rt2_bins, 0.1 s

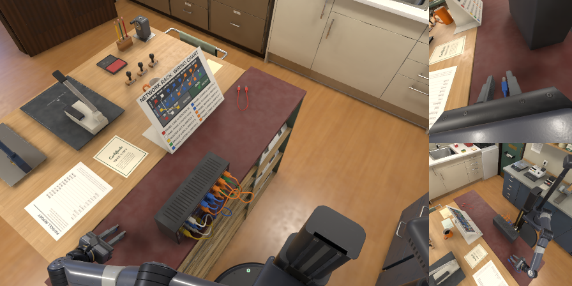R 143 -605 935, -83 -4 -55, -4 100 0, 29. Base. Camera 228 -116 2005, -47 -33 -82, -57 82 0

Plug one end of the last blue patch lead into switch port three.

0 128 128 127 128 128 128 188 128 128 128
